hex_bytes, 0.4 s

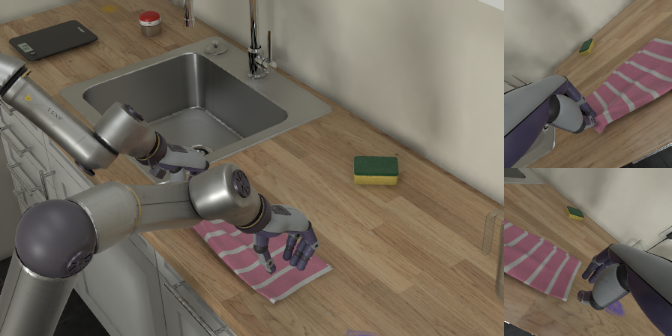R 12 941 1035, 0 100 0, 81 0 58, 24, tips 16 31 137, 24 72 137, 6 72 138, -14 72 134. L -162 980 1258, -1 100 0, -81 0 -59, 0, tips 15 -43 138, 23 -55 138, 6 -52 137, -12 -53 134. Camera 1042, -2 58 81, 100 4 0

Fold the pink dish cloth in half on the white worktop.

800800800800800800C608008008008008008008008008008008008007F882080A800800800FE8800800800800800800800800800800800800
